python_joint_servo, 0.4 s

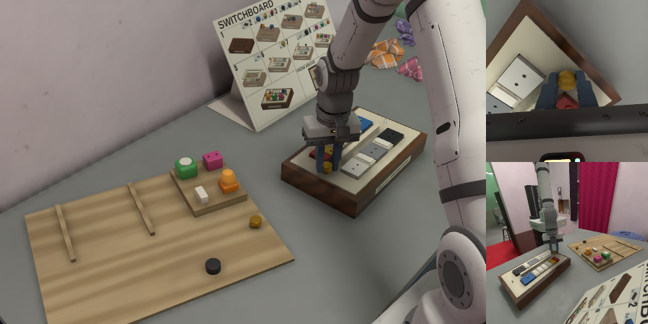R joints 29 42 108 0 30 3, 508 -250 77, -1 0 -100, 53 85 0, 23. Torso joints 554. Base. Camera -36 465 788, 59 -51 -62, -66 -75 -1
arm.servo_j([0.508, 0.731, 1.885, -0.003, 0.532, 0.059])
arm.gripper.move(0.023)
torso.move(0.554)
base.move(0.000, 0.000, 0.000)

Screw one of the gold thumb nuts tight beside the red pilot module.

arm.servo_j([0.507, 0.727, 1.891, 0.004, 0.527, 0.908])
arm.gripper.move(0.012)
